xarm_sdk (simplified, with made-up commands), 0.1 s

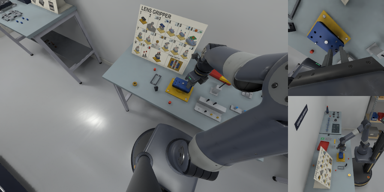R 404 116 92, 0 0 -100, 86 -51 0, 24. Base. Head 30 64. Camera -6 185 611, 38 22 -90, 50 -87 0
arm.set_servo_cartesian([404.4, 116.2, 91.7, 179.9, 0.1, 59.7])
arm.set_gripper_position(186)
base.move(0.0, 0.0, 0.0)
head.move(30.1, 64.1)

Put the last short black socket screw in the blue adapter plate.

arm.set_servo_cartesian([399.3, 105.0, 109.6, 179.9, 0.0, 59.7])
base.move(0.1, 0.0, 0.0)
head.move(30.0, 64.0)
